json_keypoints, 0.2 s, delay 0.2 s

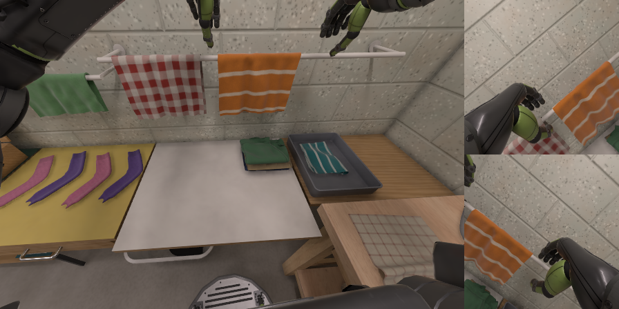R 536 -319 511, 48 3 -87, 87 5 49, 45, tips 15 17 124, 21 77 125, 4 77 125, -13 77 121, -27 79 109. L 580 -31 529, 48 -14 -87, -83 25 -49, 45, tips 15 -17 124, 21 -77 125, 4 -77 125, -12 -78 122, -28 -80 109. Base. Head -8 45. Camera 104 -13 587, 70 -10 -71, -14 -99 0
{"right": {"points": [477.6, -322.0, 615.9, 507.4, -320.3, 495.2, 564.2, -317.2, 526.8], "thumb": [15.3, 16.9, 124.0], "index": [21.0, 77.0, 125.1], "middle": [3.8, 76.9, 125.3], "ring": [-12.8, 77.2, 121.3], "little": [-27.4, 79.3, 109.5]}, "left": {"points": [523.5, -14.8, 633.7, 553.2, -23.3, 513.3, 607.8, -39.4, 545.7], "thumb": [15.1, -16.6, 124.2], "index": [21.2, -76.9, 125.1], "middle": [3.9, -77.1, 125.4], "ring": [-12.4, -77.6, 121.8], "little": [-27.5, -79.7, 109.2]}, "base": [0.0, 0.0, 0.000], "head": [-0.139, 0.785]}

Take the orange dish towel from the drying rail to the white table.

{"right": {"points": [513.0, -301.7, 628.6, 544.2, -300.2, 508.3, 600.8, -297.0, 540.7], "thumb": [15.5, 16.7, 124.0], "index": [21.0, 76.8, 125.1], "middle": [3.8, 76.7, 125.2], "ring": [-12.7, 77.3, 121.3], "little": [-27.5, 79.2, 109.5]}, "left": {"points": [546.0, -30.7, 630.0, 576.5, -40.0, 509.7, 631.2, -56.0, 542.9], "thumb": [15.1, -16.5, 124.2], "index": [21.2, -76.6, 125.1], "middle": [3.9, -76.9, 125.3], "ring": [-12.3, -77.1, 121.7], "little": [-27.6, -79.2, 109.2]}, "head": [-0.142, 0.786]}
